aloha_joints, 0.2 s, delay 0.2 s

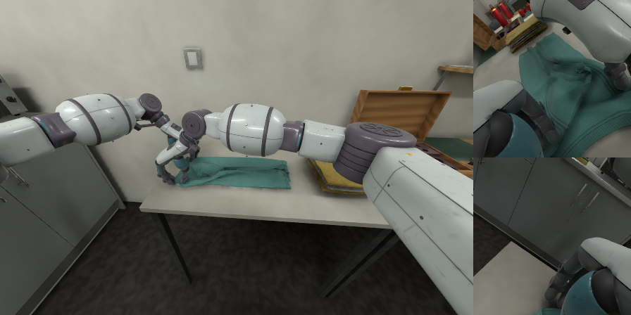R joints 122 12 -89 86 98 -55 -20, 702 258 26, -1 0 -100, -2 100 0, 29, tips 22 33 154, 30 82 154, 6 82 154. L joints 125 47 -92 71 126 -73 -74, 848 270 27, 1 -1 -100, 3 100 -1, 28, tips 22 -34 153, 30 -83 154, 6 -82 154. Torso joints 277. Base. Head 3 35. Camera 266 5 443, 82 4 -57, 5 -100 0
[2.175, 0.815, -1.603, 1.239, 2.192, -1.281, -1.289, 0.24, 0.022, -0.034, 0.153, 0.030, -0.083, 0.154, 0.006, -0.082, 0.154, 2.132, 0.201, -1.551, 1.504, 1.711, -0.961, -0.349, 0.24, 0.022, 0.033, 0.154, 0.030, 0.082, 0.154, 0.006, 0.082, 0.154, 0.277, 0.000, 0.000, 0.000, 0.052, 0.613]

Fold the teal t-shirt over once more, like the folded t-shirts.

[2.165, 0.814, -1.601, 1.236, 2.189, -1.276, -1.294, 0.24, 0.022, -0.034, 0.153, 0.030, -0.083, 0.154, 0.006, -0.083, 0.154, 2.124, 0.201, -1.554, 1.502, 1.706, -0.957, -0.351, 0.24, 0.022, 0.033, 0.154, 0.030, 0.083, 0.155, 0.006, 0.082, 0.154, 0.277, 0.000, 0.000, 0.000, 0.052, 0.613]
